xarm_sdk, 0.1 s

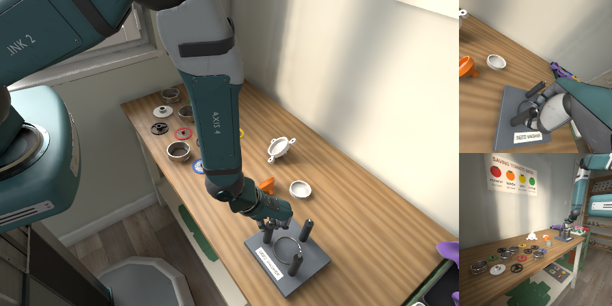R 499 -181 105, 0 0 -100, 91 -41 0, 8, tips 12 30 125, 17 61 125, 7 45 70. Camera 259 -436 718, 30 62 -72, 90 -43 0
arm.set_servo_cartesian([498.7, -181.2, 105.0, -180.0, 0.0, 65.8])
arm.set_gripper_position(68)
arm.move_thumb(11.9, 30.3, 124.6)
arm.move_index(16.7, 61.2, 125.0)
arm.move_middle(7.1, 44.8, 70.1)

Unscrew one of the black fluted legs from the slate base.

arm.set_servo_cartesian([498.8, -181.4, 104.8, -180.0, 0.0, 65.8])
arm.set_gripper_position(0)
arm.move_thumb(14.0, 36.3, 123.0)
arm.move_index(17.1, 56.8, 123.5)
arm.move_middle(7.0, 44.8, 69.4)
